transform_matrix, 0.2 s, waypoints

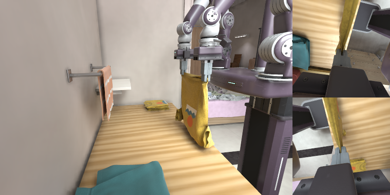R 307 -123 1112, -1 0 -100, 100 0 -1, 3. L 306 119 1114, -1 0 -100, -100 0 1, 3. Base. Camera 636 711 1212, -13 -96 -26, -99 15 -3
right matrix: -0.002 1.000 -0.005 0.307 1.000 0.002 0.001 -0.123 0.001 -0.005 -1.000 1.112; gripper: 0.003
left matrix: 0.003 -1.000 -0.008 0.306 -1.000 -0.003 -0.001 0.119 0.001 0.008 -1.000 1.114; gripper: 0.003
base: 0.000 0.000 0.000

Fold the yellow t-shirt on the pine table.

right matrix: -0.003 0.999 0.042 0.323 1.000 0.002 0.010 -0.124 0.010 0.042 -0.999 1.099; gripper: 0.000
left matrix: 0.001 -0.999 0.044 0.322 -1.000 -0.002 -0.014 0.118 0.014 -0.044 -0.999 1.099; gripper: 0.002
